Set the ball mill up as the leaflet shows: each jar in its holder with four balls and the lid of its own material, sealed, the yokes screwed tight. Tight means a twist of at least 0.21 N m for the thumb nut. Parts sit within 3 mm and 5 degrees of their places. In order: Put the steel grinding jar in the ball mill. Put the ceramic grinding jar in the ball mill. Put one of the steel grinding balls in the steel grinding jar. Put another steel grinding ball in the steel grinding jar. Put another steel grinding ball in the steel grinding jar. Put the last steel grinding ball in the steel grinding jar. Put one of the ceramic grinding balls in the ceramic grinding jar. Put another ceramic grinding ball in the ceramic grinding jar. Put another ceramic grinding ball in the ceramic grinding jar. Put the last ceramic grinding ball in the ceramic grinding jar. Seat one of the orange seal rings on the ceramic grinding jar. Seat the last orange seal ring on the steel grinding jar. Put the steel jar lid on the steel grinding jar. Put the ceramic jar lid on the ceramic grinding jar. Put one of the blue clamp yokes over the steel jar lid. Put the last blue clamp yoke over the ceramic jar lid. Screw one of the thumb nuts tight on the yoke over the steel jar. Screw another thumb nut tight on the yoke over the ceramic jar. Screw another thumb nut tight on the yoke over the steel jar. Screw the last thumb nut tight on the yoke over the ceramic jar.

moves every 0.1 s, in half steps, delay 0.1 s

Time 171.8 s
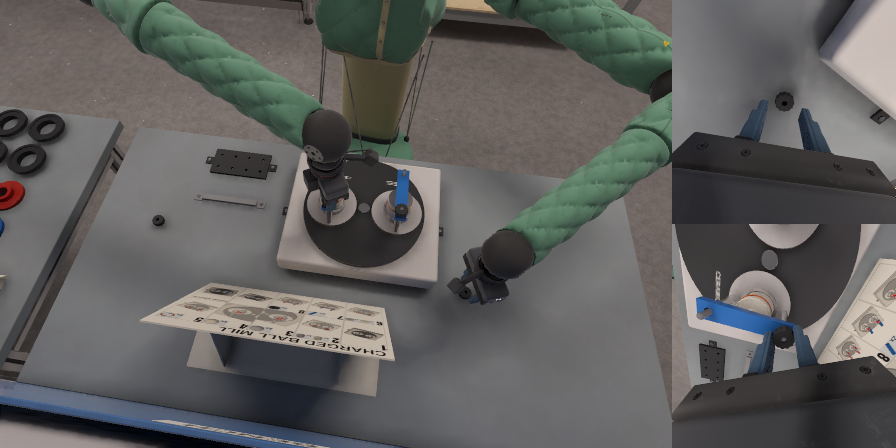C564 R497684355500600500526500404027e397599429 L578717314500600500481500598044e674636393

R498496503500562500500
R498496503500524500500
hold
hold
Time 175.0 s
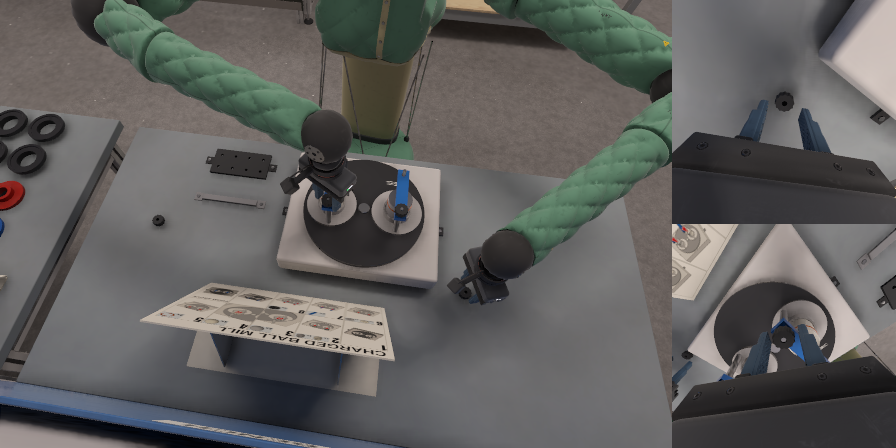C564 R497683355500600500418500557039e393619427 L578717314500600500481500598044e674636393

R499498502500392500500e506520492
R499498502500392500500
R499496502500400500500
R500498503500436500500
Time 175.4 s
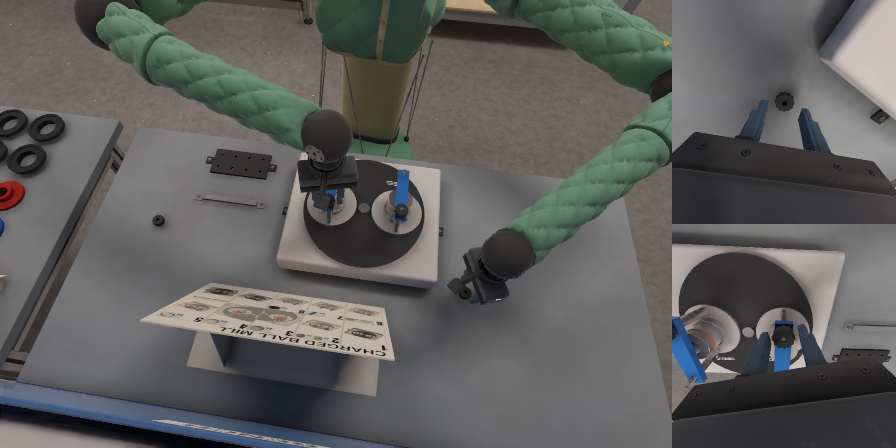C564 R497683355500600500402500479039e392621427 L578717314500600500481500598044e674636393

R499498504
hold
R498496503500500500500
hold
hold
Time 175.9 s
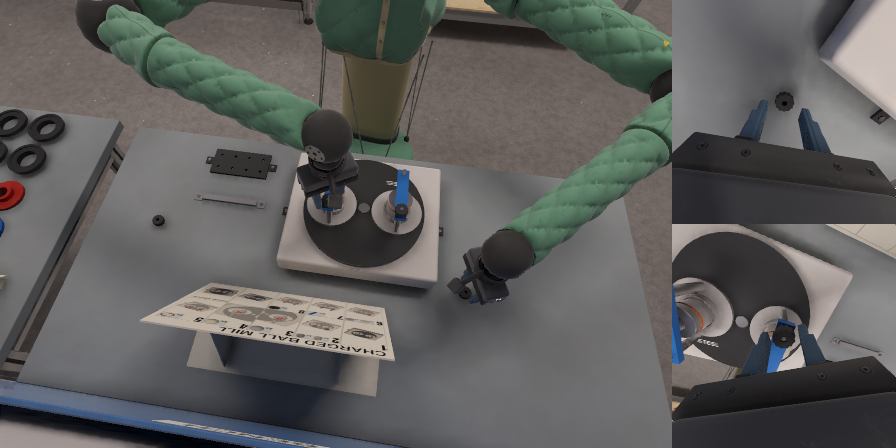C564 R497683355500600500408500462039e392623427 L578717314500600500481500598044e674636393

R499498502498500499461
hold
R499496504500500500500
R498496503
R498496503500508500500
